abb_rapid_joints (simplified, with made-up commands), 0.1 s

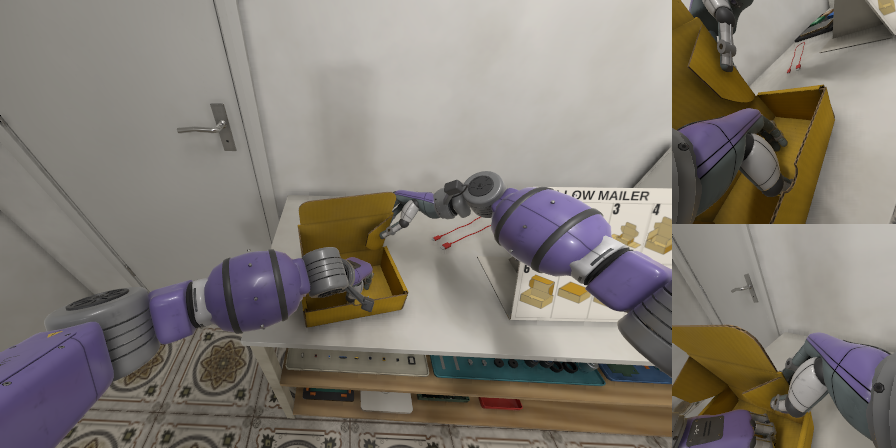R joints 88 34 -66 65 113 -48 0, 617 -62 916, -28 66 -70, 92 39 0, 10, tips 14 23 124, 24 48 125, 5 49 123, -13 49 121. L joints 77 25 -77 94 28 -58 49, 520 -21 777, -1 -4 -100, -90 44 -1, 55, tips 15 -12 125, 21 -82 125, 5 -82 125, -13 -82 122. Torso joints 425. Base. Camera 171 6 1314, 75 6 -66, 8 -100 0
T_ROB_R: MoveAbsJ [88.4,34.2,-66.2,64.9,112.5,-48.0,-0.2], v10, fine, tool0;
T_ROB_R: g_MoveTo 10.2;
T_ROB_R: Set_thumb [14.3,23.2,124.4];
T_ROB_R: Set_index [23.9,47.7,124.8];
T_ROB_R: Set_middle [4.6,49.2,123.3];
T_ROB_R: Set_ring [-13.0,48.8,121.5];
T_ROB_L: MoveAbsJ [76.6,24.8,-77.4,93.8,28.3,-58.0,48.7], v10, fine, tool0;
T_ROB_L: g_MoveTo 54.8;
T_ROB_L: Set_thumb [14.7,-12.4,124.6];
T_ROB_L: Set_index [21.1,-82.2,125.4];
T_ROB_L: Set_middle [5.3,-82.1,125.2];
T_ROB_L: Set_ring [-12.5,-82.5,121.7];
Set_torso [425.0];
Set_base [0.0,0.0,0.0];

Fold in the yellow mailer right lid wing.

T_ROB_R: MoveAbsJ [87.9,36.4,-64.7,64.7,113.4,-50.3,-2.2], v150, fine, tool0;
T_ROB_R: g_MoveTo 21.9;
T_ROB_R: Set_thumb [14.3,18.2,124.4];
T_ROB_R: Set_index [25.9,61.7,124.8];
T_ROB_R: Set_middle [4.7,60.2,124.3];
T_ROB_R: Set_ring [-13.0,58.8,121.4];
T_ROB_L: MoveAbsJ [76.0,24.8,-77.8,92.9,28.0,-57.1,48.6], v80, fine, tool0;
T_ROB_L: g_MoveTo 56.3;
T_ROB_L: Set_thumb [15.1,-12.5,125.0];
T_ROB_L: Set_index [21.2,-82.0,125.4];
T_ROB_L: Set_middle [3.3,-87.2,126.2];
T_ROB_L: Set_ring [-12.5,-82.6,121.7];
Set_base [0.0,0.1,0.0];
